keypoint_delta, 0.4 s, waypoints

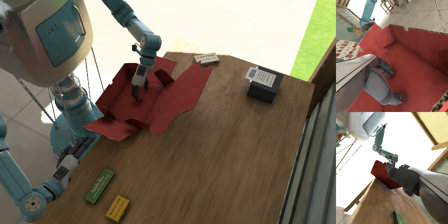R -297 858 398, 30 80 52, 40 -60 69, 47, tips 62 86 75, 27 143 97, 4 153 102. L -116 892 741, 6 100 -4, 42 1 91, 58, tips 14 -10 124, 21 -83 125, 4 -84 125. Base. Camera 1689, 0 81 58, 100 0 0

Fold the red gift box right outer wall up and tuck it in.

R501500500501498503497503497t503494506i498487510m500482510 L500502501497501497500501505t501500501i500499500m500499501 B500500500
